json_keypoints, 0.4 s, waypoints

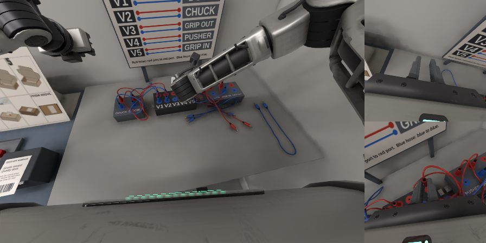R 534 -57 113, 81 -15 -56, -18 -98 0, 11. L 555 300 238, 75 13 -64, 17 -98 0, 23. Base. Head -3 57. Camera 110 -4 463, 54 -3 -84, -6 -100 0
{"right": {"points": [436.6, -38.8, 180.9, 536.9, -41.1, 113.4, 531.3, -71.9, 113.4]}, "left": {"points": [464.3, 284.3, 315.8, 558.3, 279.1, 238.5, 550.9, 321.2, 238.4]}, "base": [0.0, 0.0, 0.000], "head": [-0.059, 1.001]}

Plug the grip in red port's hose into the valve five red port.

{"right": {"points": [439.7, -40.1, 156.7, 539.2, -47.3, 89.2, 535.7, -67.0, 89.2]}, "left": {"points": [464.2, 284.5, 315.8, 558.3, 279.3, 238.5, 550.8, 321.4, 238.4]}, "base": [-0.1, 0.0, 0.000], "head": [-0.057, 0.998]}
